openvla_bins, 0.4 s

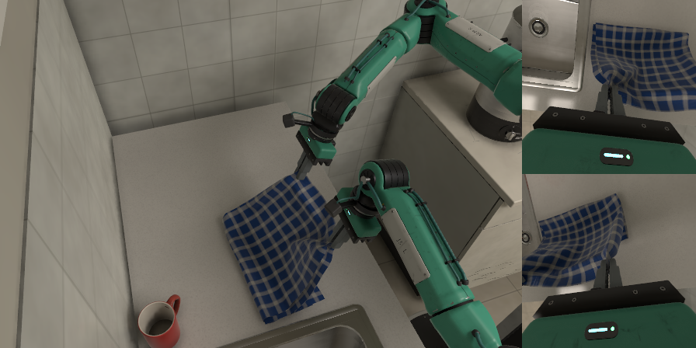R 99 -2 1058, -33 74 59, -31 -67 67, 4. L 166 148 928, -31 67 67, -29 -74 61, 6. Camera 973, 1 -66 -75

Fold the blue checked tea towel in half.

135 83 75 130 159 98 1 133 85 75 147 162 101 9
